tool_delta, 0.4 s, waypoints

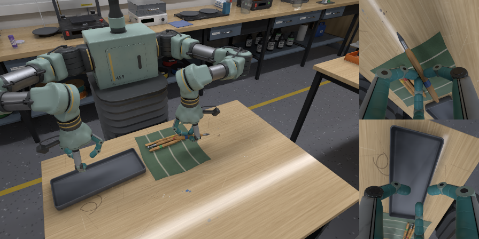R -305 552 499, 0 100 0, -22 0 97, 37, tips 0 -27 133, 23 13 133, -23 13 133. L 33 565 629, 1 100 0, 46 0 -89, 11, tips 0 18 132, 10 -7 132, -8 -6 132. Base. Camera 628, 0 61 79, 100 0 0

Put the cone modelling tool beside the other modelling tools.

R500500500t500500500i500500500m500500500 L438442501500499502489t500497498i501504499m501504498 B500500500
